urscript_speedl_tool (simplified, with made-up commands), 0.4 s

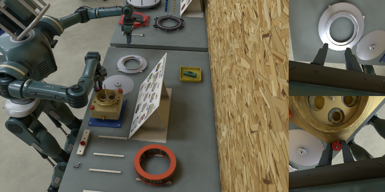R -271 1087 1223, 0 100 0, -73 0 -69, 24. L -111 1047 1624, -2 98 -17, -10 -18 -98, 43. Base. Camera 2019, -1 68 73, 100 1 0

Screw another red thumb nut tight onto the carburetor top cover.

right: speedl(in_tool([0.000, 0.000, 0.000, 0.00, 0.00, 2.02]), a=5)
right: rq_move(255)
left: speedl(in_tool([0.000, 0.000, 0.000, 0.00, 0.00, 0.00]), a=5)
left: rq_move(154)
set_base([0.000, 0.000, 0.000])
